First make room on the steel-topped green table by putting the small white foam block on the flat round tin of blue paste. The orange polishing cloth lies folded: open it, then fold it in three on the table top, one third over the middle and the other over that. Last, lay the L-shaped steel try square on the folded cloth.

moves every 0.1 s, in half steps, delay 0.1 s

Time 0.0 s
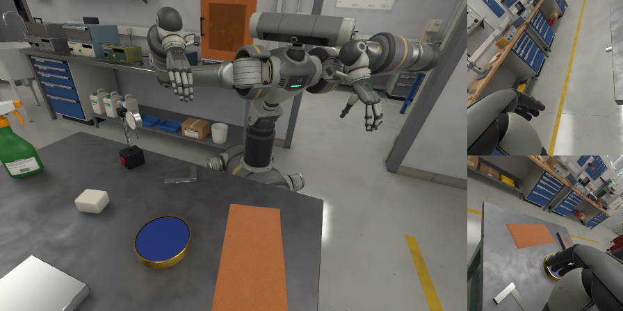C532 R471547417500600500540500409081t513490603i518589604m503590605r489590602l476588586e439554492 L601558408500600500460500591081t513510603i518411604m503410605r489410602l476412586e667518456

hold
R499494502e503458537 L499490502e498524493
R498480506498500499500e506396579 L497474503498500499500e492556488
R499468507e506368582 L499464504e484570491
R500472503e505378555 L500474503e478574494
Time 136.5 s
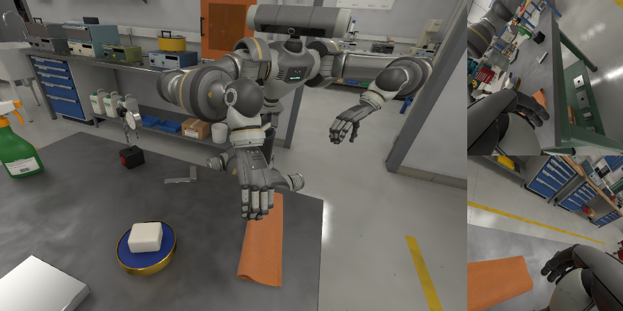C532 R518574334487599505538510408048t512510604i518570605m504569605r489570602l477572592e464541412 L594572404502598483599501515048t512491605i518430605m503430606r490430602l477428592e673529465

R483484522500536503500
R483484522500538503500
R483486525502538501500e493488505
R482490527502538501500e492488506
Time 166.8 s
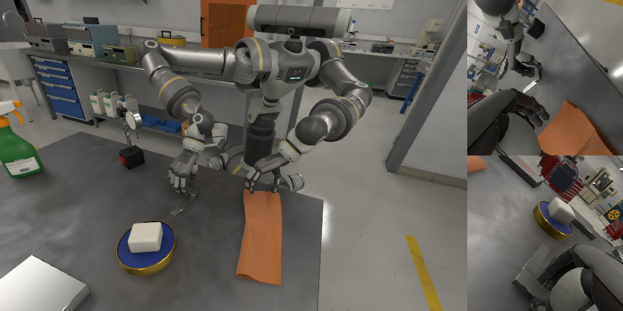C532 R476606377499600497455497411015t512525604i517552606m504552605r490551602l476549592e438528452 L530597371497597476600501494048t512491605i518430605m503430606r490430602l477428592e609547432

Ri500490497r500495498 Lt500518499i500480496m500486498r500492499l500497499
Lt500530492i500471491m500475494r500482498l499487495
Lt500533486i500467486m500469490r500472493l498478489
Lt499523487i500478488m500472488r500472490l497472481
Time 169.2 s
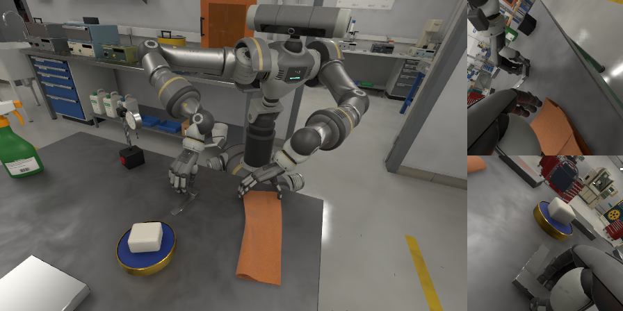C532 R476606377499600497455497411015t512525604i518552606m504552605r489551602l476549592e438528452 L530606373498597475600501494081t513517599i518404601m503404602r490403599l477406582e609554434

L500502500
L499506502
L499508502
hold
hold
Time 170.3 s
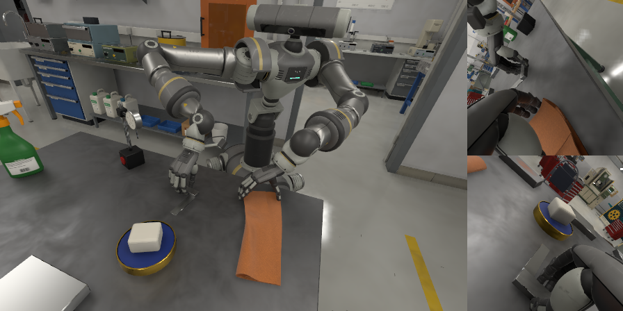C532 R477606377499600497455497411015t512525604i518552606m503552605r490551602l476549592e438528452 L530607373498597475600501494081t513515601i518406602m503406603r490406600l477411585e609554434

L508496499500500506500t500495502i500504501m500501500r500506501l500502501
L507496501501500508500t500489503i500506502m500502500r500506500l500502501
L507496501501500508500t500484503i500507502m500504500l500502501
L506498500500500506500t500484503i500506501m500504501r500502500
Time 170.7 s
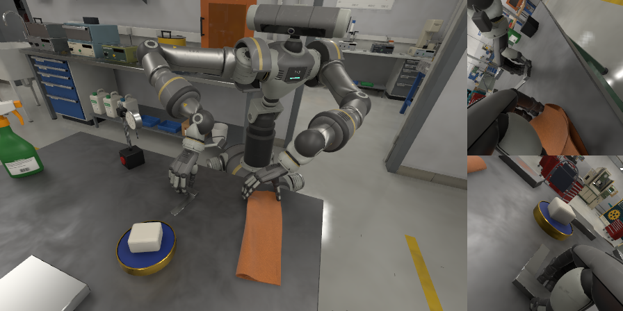C532 R476606377499600497455497411015t512525604i518552606m503552605r490551602l476549592e438528452 L532606373493597476600505494081t512509604i517414605m503410605r490413602l477415587e612555434

L503500500502500504500t501490502i500504501m500505501r500504500l500504502
L500500500500500503500t501498501r500505500
Lt501503500i500497499
Lt501504499i500496499m500499500
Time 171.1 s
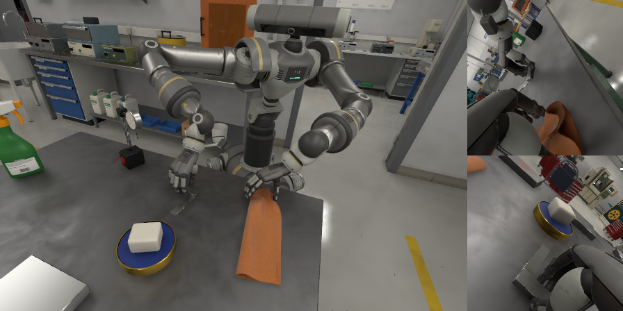C532 R477606377499600497455497411015t512525604i518552606m503552605r490551602l476549592e438528452 L532605373490597476599508494065t512497606i517422607m504415606r490418602l477418589e613556435

Rt498518495 Lt501505499i500495499
hold
hold
Lt501503500
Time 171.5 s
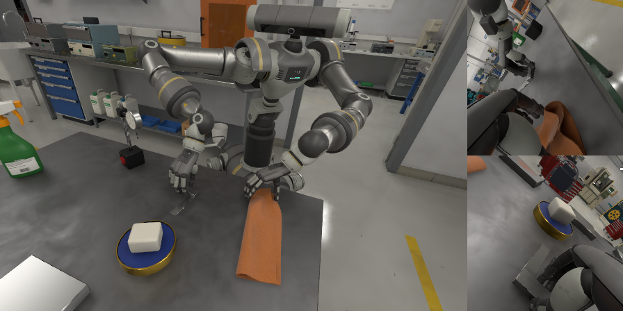C532 R477606377499600497455497411015t512524605i518552606m503552605r490551602l476549592e438528452 L532606373490597476599508494072t512501606i517418607m504415606r490420602l477419589e613556435

Li500499500
hold
Lt501502500
Lt500508498
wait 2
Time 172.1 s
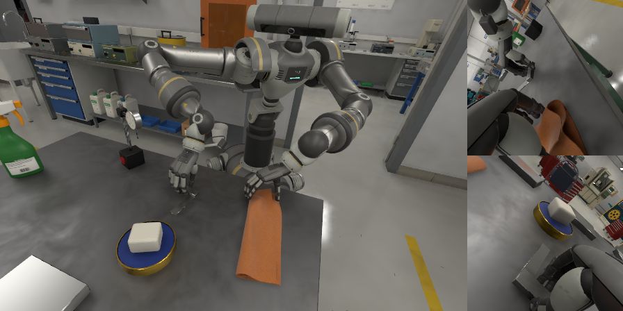C532 R477606377499600497455497411015t512524605i518552606m503552605r490551602l476549592e438528452 L532606373490597476599508494077t512505605i517417606m504415606r490420602l477419589e613556434

Lt500503499i500499500
hold
hold
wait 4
L504496501501500508500
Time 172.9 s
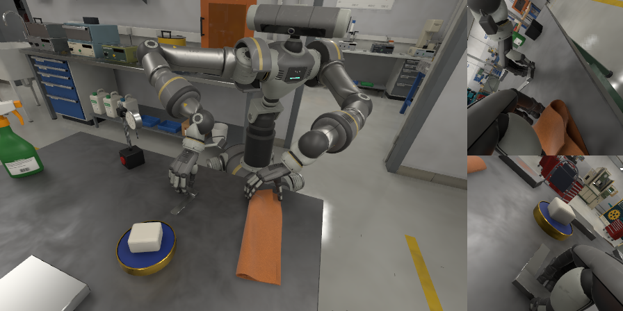C532 R477606377499600497455497411015t512524605i518552606m503552605r490551602l476549592e438528452 L532606373490597476599509494081t511512603i517416606m504415606r490420602l477419589e613557435

L510490501501500520500
L517486502503502527500
L526484504505502531500
L537488506508502531500e544530517
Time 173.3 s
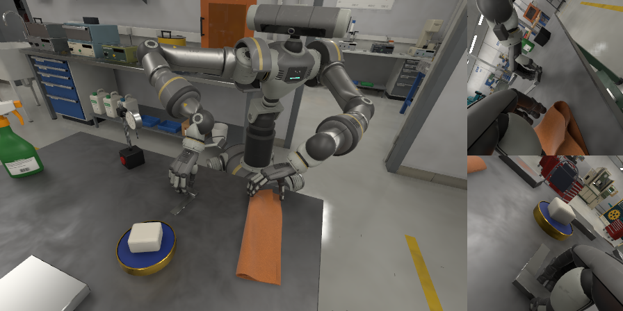C532 R477606377499600497455497411015t512524605i518552606m503552605r490551602l476549592e438528452 L534604373478595477598521493081t511512603i517416606m504415606r490420602l477419589e618561436

L543492505510502528500e541518514
L537492503507502522500e531514513
L529494504505502515500e521512510
L516498503503502508500e509506505
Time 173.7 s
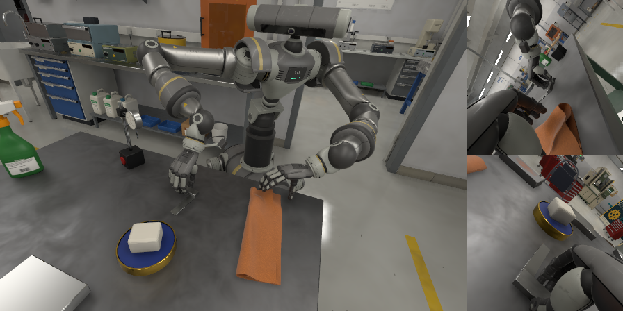C532 R477606377499600497455497411015t512524605i518552606m503552605r490551602l476549592e438528452 L542601374459590483591541494081t511512603i517416606m504415606r490420602l477419589e627566440

Le502502501
hold
hold
Lt502493501i501497499m500507500r499507500l499505502
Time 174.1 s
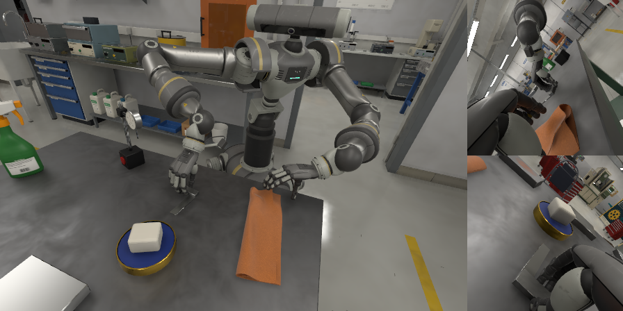C532 R477606377499600497455497411015t512524605i518552606m503552605r490551602l476549592e438528452 L544601375455588485589544494081t511512603i517416606m504415606r490420602l477419589e628567441

Lt503484503i501498499
Lt502486503m500507500r500507500
Lt501487502i500502500m500507500r500505500
Lt501487501i500505501m500507500l501501500
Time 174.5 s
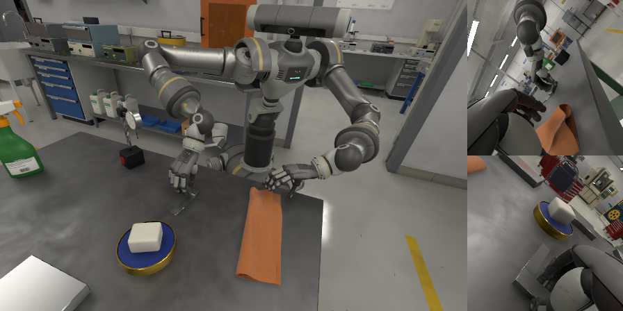C532 R477606377499600497455497411015t512524605i518552606m503552605r490551602l476549592e438528452 L544601375455588485589544494067t514498606i518414605m504422606r489427602l476424591e628567440

Lt501487501i500505501m500507500
Lt501487500i500505501l501501500
Rt498518493i499491497m501497499r501494497 Lt502487500l500502500
Lt502488499i500503500
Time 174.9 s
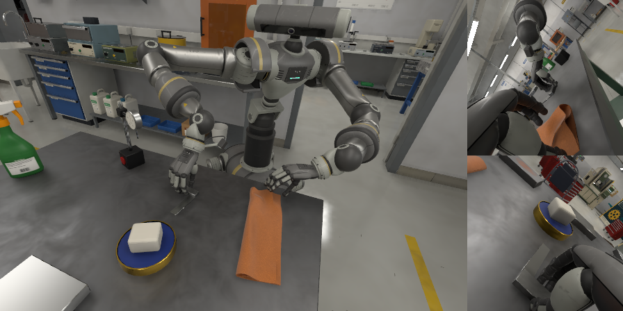C532 R477606377499600497455497411015t512524605i518552606m503552605r490551602l476549592e438528452 L543601375455588485589544494046t515483607i518420606m504429606r489430602l477425591e628567440

Lt501490499l500502500
Rt499518494r501495498 Li500502500
Li500503500
Lt500498499
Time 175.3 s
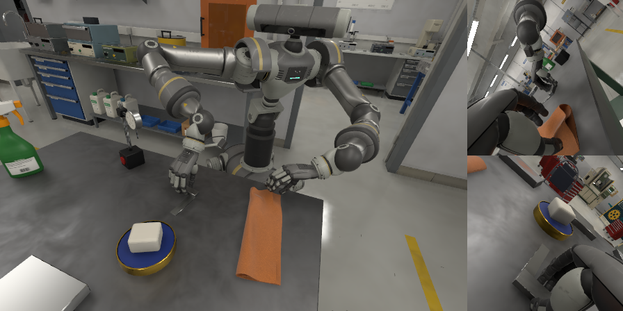C532 R477606377499600497455497411015t512524604i517552606m503552605r490551602l476549592e438528452 L543601375455588485589544494032t516472606i518424606m504430606r489430602l477428591e628567440

L493506499
L486512501t501498500i500502500e490498496
L482512503t501499500i500502500e491494495
Rr500496498 L483506504e492492493
L485500503i500502500
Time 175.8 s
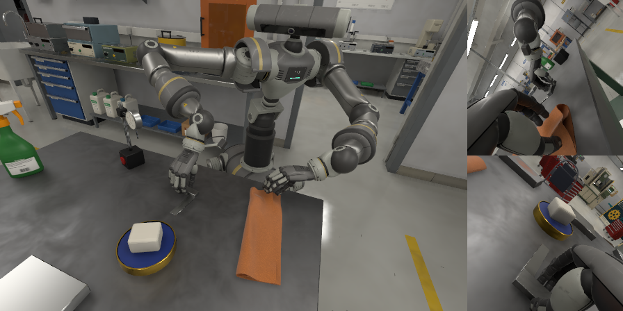C532 R476606377499600497455497411015t512524604i517552606m503552605r490551602l476549592e438528452 L541603375455588485589544494029t517470605i518426606m504430606r489430602l477428591e626566440

L485496503
L486496504
L487494502
hold
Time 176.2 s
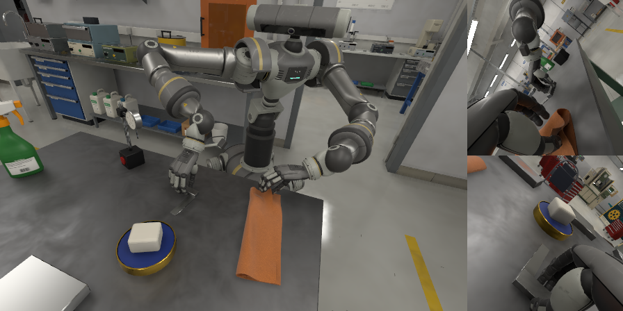C532 R476606377499600497455497411015t512524604i517552606m503552605r490551602l476549592e438528452 L538602376455588485589544494028t517469605i518428606m504430606r489430602l477428591e625566439

hold
hold
Li500507500m500505500r500504501l499506501
Li502503501m499503501r499504501
Li502507500m499503501r499504501l499506501
